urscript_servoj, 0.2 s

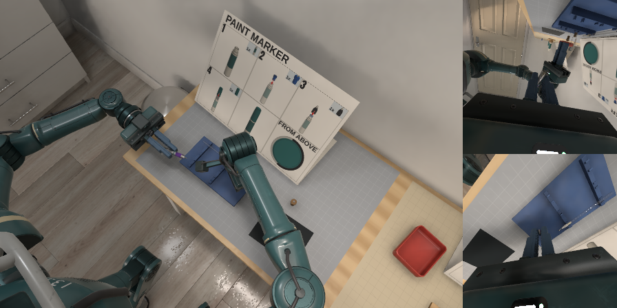R joints 90 7 -94 69 -88 83 -91, 519 21 59, 1 6 -100, 45 89 5, 8. L joints 35 58 -39 93 148 -67 93, 448 178 131, 0 -100 -9, 100 0 0, 10. Torso joints 254. Base. Camera 286 -167 898, 31 26 -91, 64 -76 0
servoj([1.5630, 0.1211, -1.6351, 1.2096, -1.5371, 1.4542, -1.5898]) # right
rq_move(237) # right
servoj([0.6033, 1.0036, -0.6842, 1.6234, 2.5751, -1.1774, 1.6315]) # left
rq_move(232) # left
set_torso([0.254])
set_base([0.000, 0.000, 0.0000])

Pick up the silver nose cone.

servoj([1.5891, 0.1891, -1.5685, 1.3108, -1.5051, 1.4272, -1.6720]) # right
rq_move(254) # right
rq_move(254) # left
set_base([0.000, 0.000, 0.0001])
